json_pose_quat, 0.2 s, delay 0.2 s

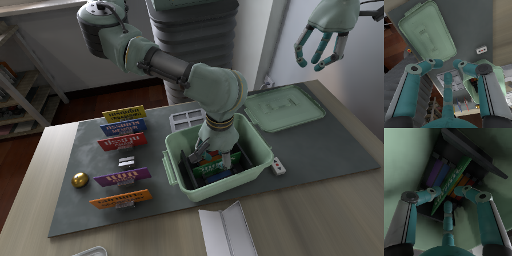R 599 -69 86, 0 0 -100, -99 -12 0, 30, tips 0 -24 147, 19 11 147, -20 12 147. L 495 222 261, 0 0 -100, 99 12 0, 23, tips 0 20 146, 17 -10 146, -17 -10 146. Base. Camera 863 -173 554, -64 10 -76, 24 97 -7
{"right": {"position": [0.599, -0.069, 0.086], "rotation": [0.001, 0.749, -0.663, 0.002], "gripper": 0.030, "thumb": [0.000, -0.024, 0.147], "index": [0.019, 0.011, 0.147], "middle": [-0.020, 0.012, 0.147]}, "left": {"position": [0.495, 0.222, 0.261], "rotation": [0.001, 0.664, 0.747, 0.001], "gripper": 0.023, "thumb": [0.000, 0.020, 0.146], "index": [0.017, -0.010, 0.146], "middle": [-0.017, -0.010, 0.146]}, "base": [0.000, 0.000, 0.000]}

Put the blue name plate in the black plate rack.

{"right": {"position": [0.599, -0.071, 0.150], "index": [0.020, 0.011, 0.147]}, "left": {"position": [0.495, 0.223, 0.261]}}
